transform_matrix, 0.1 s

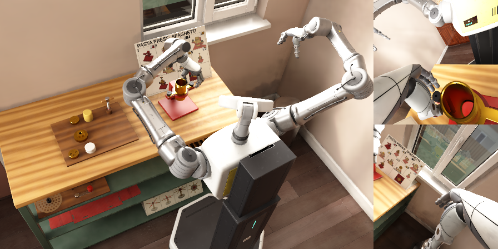R 384 -544 348, 0 0 -100, 100 0 0, 104, tips 9 -10 133, 25 112 135, 7 113 135, -11 113 131. L 558 -95 158, 0 0 -100, 70 71 0, 41, tips 14 -22 134, 26 -79 135, 7 -79 136, -11 -43 71. Base. Camera -575 711 1554, 51 -36 -78, -51 -86 6
right matrix: 0.000 1.000 -0.002 0.384 1.000 0.000 0.002 -0.544 0.002 -0.002 -1.000 0.348; gripper: 0.104; thumb: 0.009 -0.010 0.133; index: 0.025 0.112 0.135; middle: 0.007 0.113 0.135; ring: -0.011 0.113 0.131
left matrix: -0.712 0.702 0.002 0.558 0.702 0.712 0.001 -0.095 -0.001 0.002 -1.000 0.158; gripper: 0.041; thumb: 0.014 -0.022 0.134; index: 0.026 -0.079 0.135; middle: 0.007 -0.079 0.136; ring: -0.011 -0.043 0.071
base: 0.000 0.000 0.000

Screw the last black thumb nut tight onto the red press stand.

right matrix: 0.000 1.000 -0.002 0.384 1.000 0.000 0.002 -0.545 0.002 -0.002 -1.000 0.347
left matrix: -0.712 0.702 0.002 0.558 0.702 0.712 0.000 -0.095 -0.002 0.001 -1.000 0.158; gripper: 0.040; thumb: 0.014 -0.024 0.134; index: 0.026 -0.078 0.135; middle: 0.007 -0.077 0.135
